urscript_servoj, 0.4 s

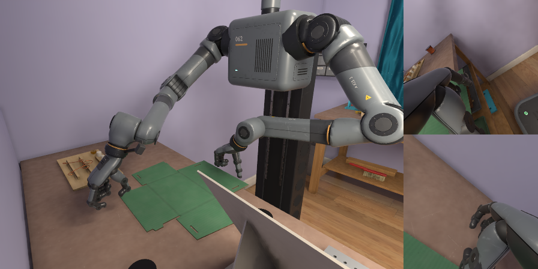R joints 47 18 -59 65 28 -63 56, 659 -36 46, -17 -1 -99, 99 2 -17, 23, tips 17 19 108, 26 74 109, 6 44 75, -13 40 67. L joints 8 48 -78 129 17 -46 0, 228 -14 12, 0 -1 -100, -14 99 -1, 70, tips 17 12 122, 29 -105 124, 6 -44 75, -13 -41 67. Torso joints 763. Base. Camera 780 574 445, -56 -76 -34, -80 60 -2
servoj([0.8287, 0.3211, -1.0239, 1.1374, 0.4866, -1.0988, 0.9726]) # right
rq_move(193) # right
set_thumb([0.017, 0.019, 0.108]) # right
set_index([0.026, 0.074, 0.109]) # right
set_middle([0.006, 0.044, 0.075]) # right
set_ring([-0.013, 0.040, 0.067]) # right
servoj([0.1317, 0.8307, -1.3570, 2.2537, 0.2914, -0.7964, -0.0059]) # left
rq_move(70) # left
set_thumb([0.017, 0.012, 0.122]) # left
set_index([0.029, -0.105, 0.124]) # left
set_middle([0.006, -0.044, 0.075]) # left
set_ring([-0.013, -0.041, 0.067]) # left
set_torso([0.763])
set_base([0.000, 0.000, 0.0000])

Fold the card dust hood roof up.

servoj([0.8336, 0.3137, -1.0189, 1.1250, 0.5115, -1.1095, 0.9567]) # right
set_thumb([0.018, 0.019, 0.107]) # right
set_index([0.026, 0.073, 0.109]) # right
servoj([0.1353, 0.8356, -1.3544, 2.2662, 0.2961, -0.8052, -0.0035]) # left
rq_move(69) # left
set_ring([-0.013, -0.041, 0.066]) # left
set_base([0.000, 0.000, 0.0003])
